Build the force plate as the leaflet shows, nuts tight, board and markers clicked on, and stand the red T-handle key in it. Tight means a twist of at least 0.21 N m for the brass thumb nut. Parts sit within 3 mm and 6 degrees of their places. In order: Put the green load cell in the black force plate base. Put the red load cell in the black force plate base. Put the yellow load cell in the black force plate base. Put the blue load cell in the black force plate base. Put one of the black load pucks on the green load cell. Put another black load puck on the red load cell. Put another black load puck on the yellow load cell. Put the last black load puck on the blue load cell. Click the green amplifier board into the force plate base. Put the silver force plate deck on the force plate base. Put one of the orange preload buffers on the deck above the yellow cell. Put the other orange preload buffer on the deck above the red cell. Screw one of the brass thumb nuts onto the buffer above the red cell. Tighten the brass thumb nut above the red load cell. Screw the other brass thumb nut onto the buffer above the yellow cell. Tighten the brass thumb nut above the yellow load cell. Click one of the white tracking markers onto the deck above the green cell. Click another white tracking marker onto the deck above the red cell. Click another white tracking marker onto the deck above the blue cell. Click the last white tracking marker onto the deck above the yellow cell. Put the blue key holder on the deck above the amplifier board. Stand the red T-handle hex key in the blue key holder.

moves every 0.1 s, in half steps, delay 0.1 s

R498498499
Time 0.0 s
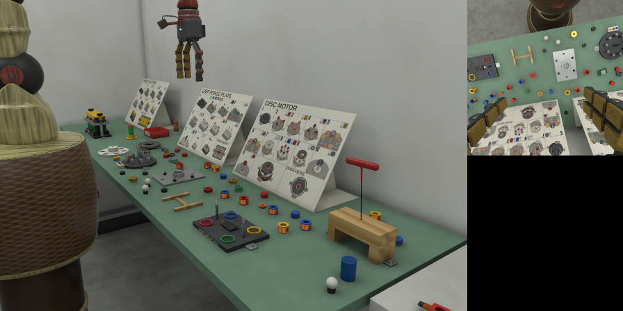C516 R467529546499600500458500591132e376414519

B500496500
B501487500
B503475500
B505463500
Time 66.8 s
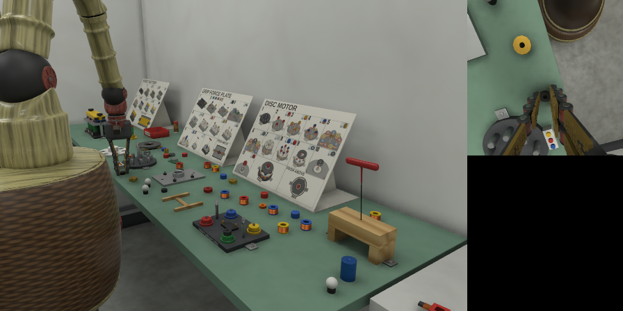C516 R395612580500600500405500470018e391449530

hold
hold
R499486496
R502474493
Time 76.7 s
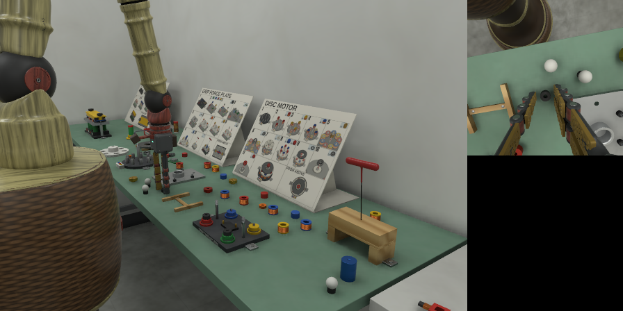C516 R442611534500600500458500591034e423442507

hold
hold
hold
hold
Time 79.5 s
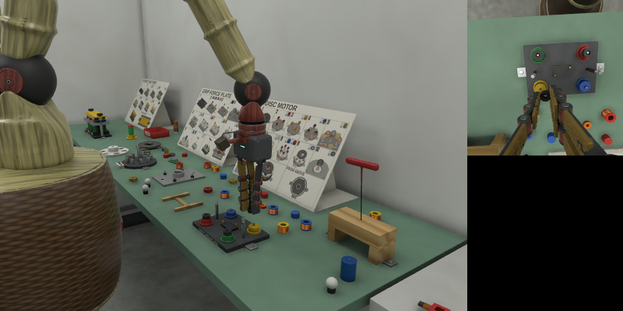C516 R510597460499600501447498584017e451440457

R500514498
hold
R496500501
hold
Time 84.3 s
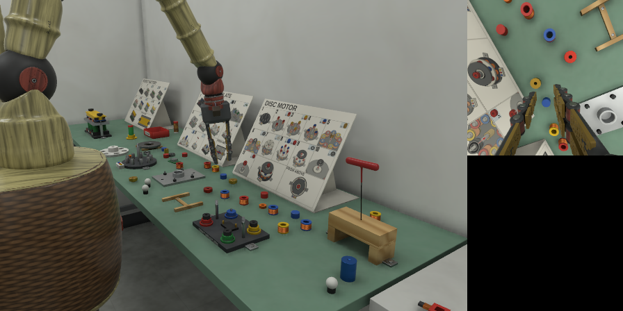C516 R488592555511599501402511482033e434441504

R511510611503460497500
R522516608503462497500
R532520597503466497500
R537522584503472497500
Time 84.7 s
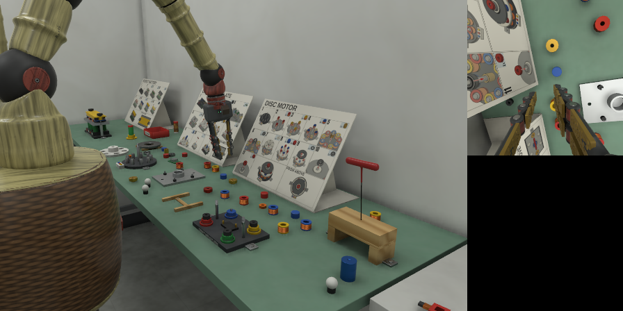C516 R490596578512599505411512456033e436449516

R533522560504478499500
R524522539504486499500
R515518519504492499500
R508514506
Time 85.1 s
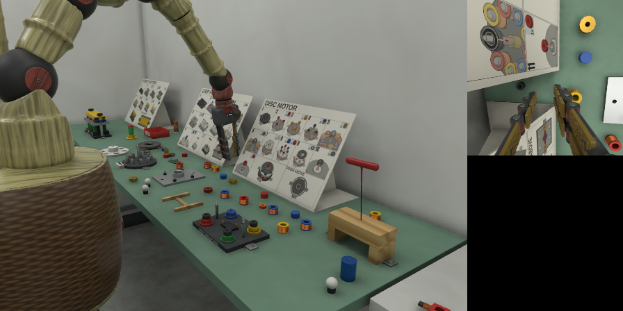C516 R496601591511599507418513444033e440459524

hold
R500500498
hold
hold
hold
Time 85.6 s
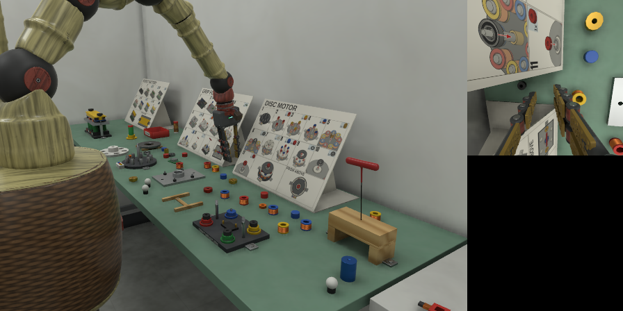C516 R497603591511599508418514444033e441461525

hold
R501496494
hold
hold
hold
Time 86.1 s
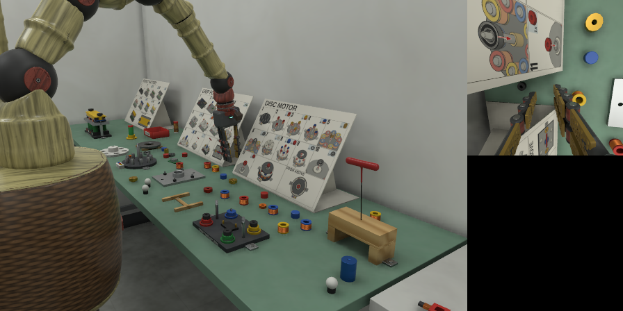C516 R497603591511599508418514444033e441461524

R508498500
R517500504500502500500
R529502509
R536504514
R541508517501500498500
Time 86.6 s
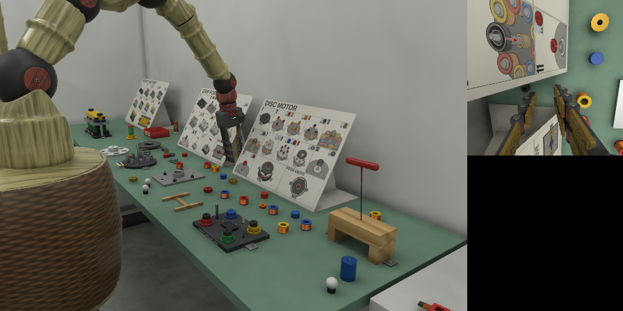C516 R500603592511599508418514444033e443463525

R541510517
R532512515
R523512511
R514514505
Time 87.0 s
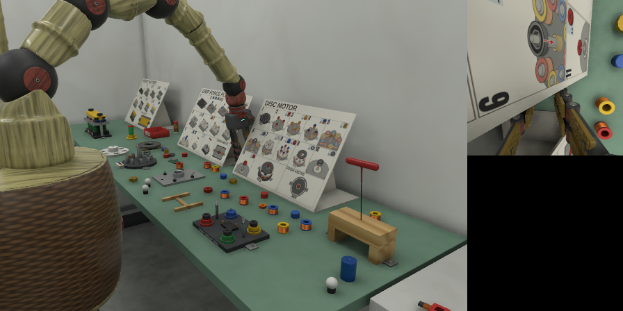C516 R509606596512599508418514444033e448470528

R506512501
R499512496
R497510497
R495506495500500500500
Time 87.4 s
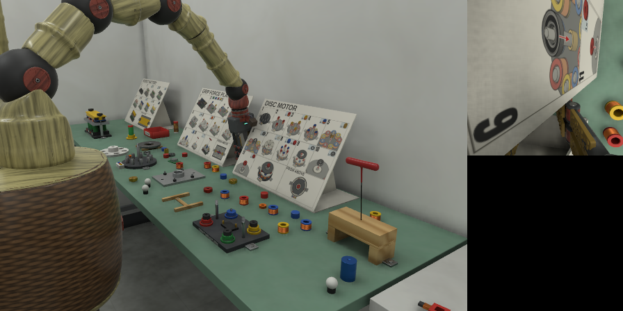C516 R511610597512599508418515444033e449473529

R493502496499500502500
R492500494497500505500
R490498492495500505500
R489498490496500507500
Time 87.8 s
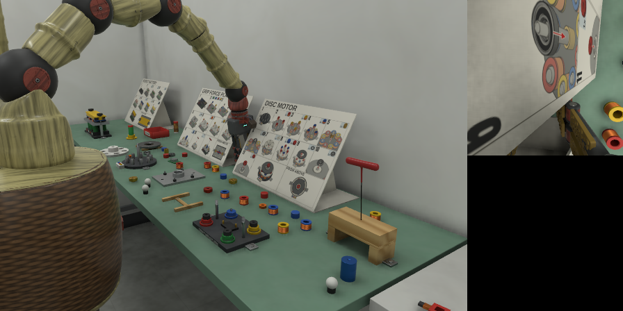C516 R509611597510599507418513444033e449474529

R487498491496500507500
R487496489494500510500
R485496491494500510500
R487496491496500507500
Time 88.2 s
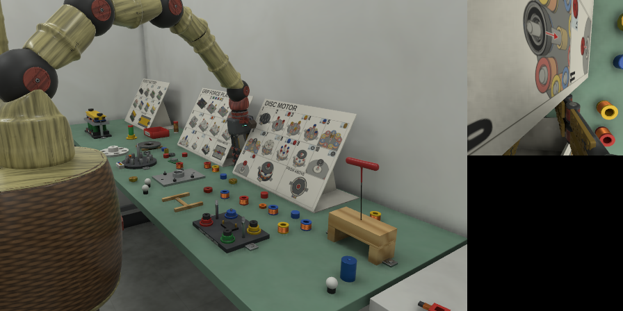C516 R507612595505600503417506444033e450475530

R489496490496500507500
R494496493
hold
hold
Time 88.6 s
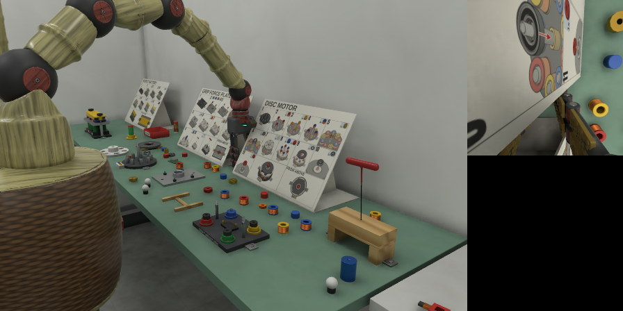C516 R505612594500600500417500444033e451476530

R500496498500500500467
hold
hold
hold
hold
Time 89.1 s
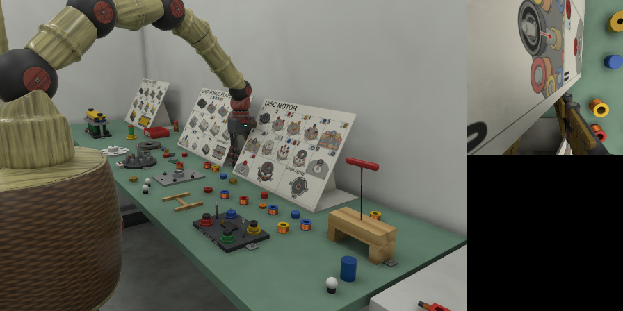C516 R505612594500600500417500444033e451477530

hold
hold
hold
hold
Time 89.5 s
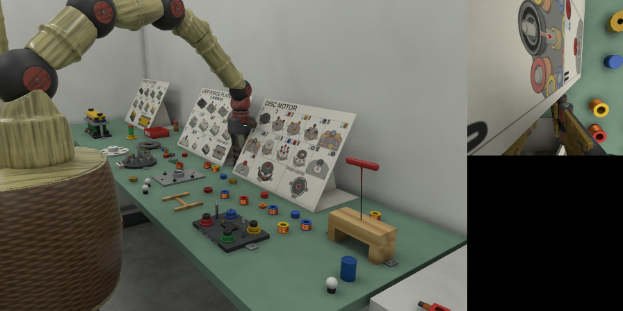C516 R505612594500600500417500444018e451477530

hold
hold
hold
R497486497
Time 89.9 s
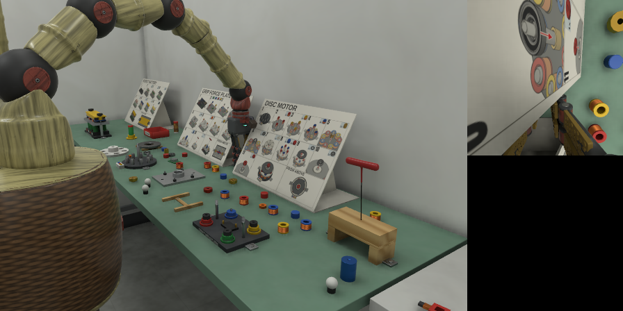C516 R505612594500600500417500444017e451477530

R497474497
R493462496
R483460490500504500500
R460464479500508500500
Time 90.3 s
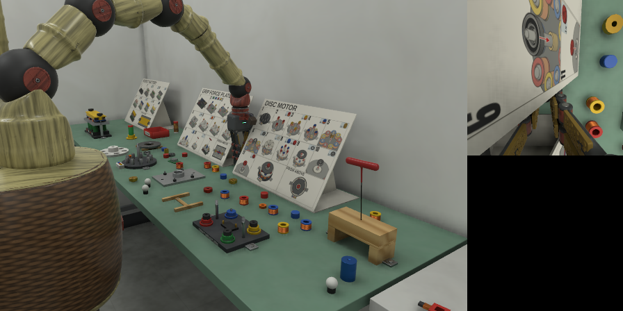C516 R505608594500600500417500444017e450473529

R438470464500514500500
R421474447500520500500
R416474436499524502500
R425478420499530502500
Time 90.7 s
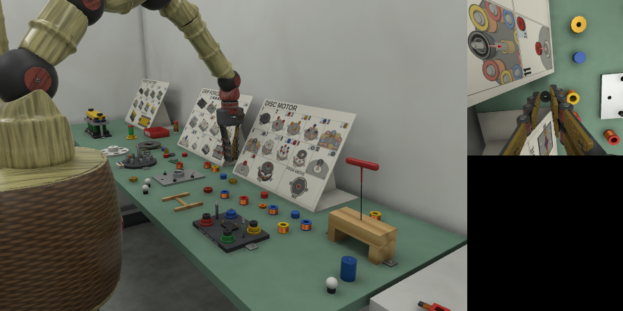C516 R494602587501600501412501452019e443461525

R440480407499534502500
R462482396499536502500
R481484389499538502500
R501486386499538502500
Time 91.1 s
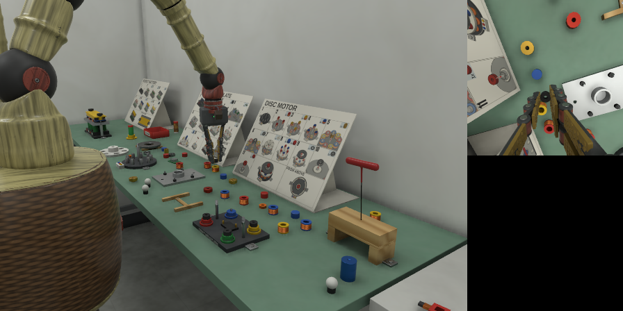C516 R481598569501600500404501474017e436449515

R516488387498538500500
R526488389498538500500
R533490389498538500500
R537490390500536500500
